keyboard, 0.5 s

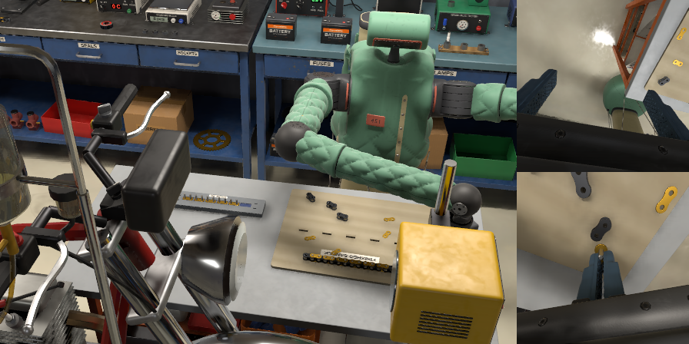R 514 1269 1270, 0 100 -1, 90 1 43, 5. L 809 1063 1406, 0 100 0, -99 0 12, 110. Base. Camera 1342, -1 60 80, 100 1 0

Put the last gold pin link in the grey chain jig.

R> a92 r1 w47 q8 x5
